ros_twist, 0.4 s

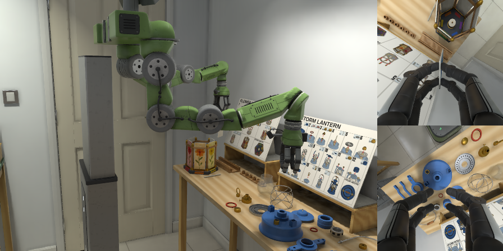R 522 -387 1051, 1 3 -100, 49 87 3, 24, tips 19 -20 146, 18 20 146, -18 20 146, -18 -20 146. L 678 394 1139, 2 -4 -100, -54 84 -5, 0, tips 18 5 145, 18 -6 146, -18 -6 146, -18 6 146. Base. Camera -269 -1251 1431, 40 90 -20, 92 -40 2

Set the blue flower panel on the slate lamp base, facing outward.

right_twist: {linear: {x: -0.001, y: 0.000, z: 0.001}, angular: {x: 0.00, y: 0.00, z: 0.00}}
right_gripper: {position: 0.024}
right_thumb: {thumb_x: 0.000, thumb_y: 0.000, thumb_z: 0.000}
right_index: {index_x: 0.000, index_y: 0.000, index_z: 0.000}
right_middle: {middle_x: 0.000, middle_y: 0.000, middle_z: 0.000}
right_ring: {ring_x: 0.000, ring_y: 0.000, ring_z: 0.000}
left_twist: {linear: {x: -0.160, y: 0.056, z: 0.075}, angular: {x: 0.00, y: 0.00, z: -1.41}}
left_gripper: {position: 0.000}
left_thumb: {thumb_x: 0.000, thumb_y: 0.000, thumb_z: 0.000}
left_index: {index_x: 0.000, index_y: 0.000, index_z: 0.000}
left_middle: {middle_x: 0.000, middle_y: 0.000, middle_z: 0.000}
left_ring: {ring_x: 0.000, ring_y: 0.000, ring_z: 0.000}
cmd_vel: {linear: {x: 0.000, y: 0.000}, angular: {z: 0.000}}
